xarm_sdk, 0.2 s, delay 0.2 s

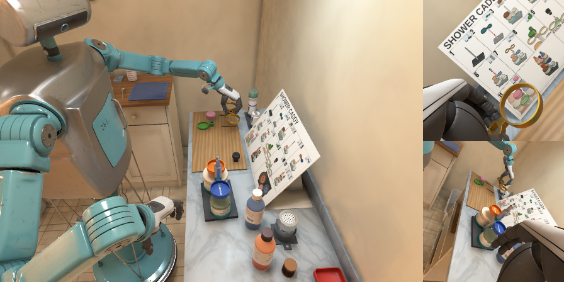R 334 -380 252, 0 0 -100, 50 86 0, 85, tips 15 -3 124, 22 97 125, 4 97 125. L 569 260 148, 0 0 -100, -99 16 0, 18, tips 15 -30 124, 21 -62 125, 4 -63 125. Base. Camera 448 -691 787, 2 76 -65, 100 -5 -3
right.set_servo_cartesian([333.8, -379.9, 252.1, 179.8, -0.1, 149.9])
right.set_gripper_position(755)
right.move_thumb(14.9, -3.4, 124.4)
right.move_index(21.5, 96.6, 125.4)
right.move_middle(3.7, 97.0, 125.3)
left.set_servo_cartesian([569.3, 259.7, 147.9, -179.9, -0.1, -99.0])
left.set_gripper_position(160)
left.move_thumb(15.4, -29.8, 123.8)
left.move_index(20.7, -62.5, 125.0)
left.move_middle(4.0, -63.4, 125.0)
base.move(0.0, 0.0, 0.0)

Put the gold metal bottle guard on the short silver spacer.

right.set_gripper_position(756)
right.move_thumb(14.8, -3.4, 124.3)
right.move_index(21.5, 96.8, 125.4)
right.move_middle(3.8, 97.2, 125.3)
left.set_servo_cartesian([560.4, 174.0, 199.0, -180.0, -0.1, -98.5])
left.set_gripper_position(27)
left.move_thumb(16.3, -40.0, 121.0)
left.move_index(20.3, -56.1, 123.2)
left.move_middle(4.1, -60.2, 123.9)
base.move(0.0, 0.1, 0.0)
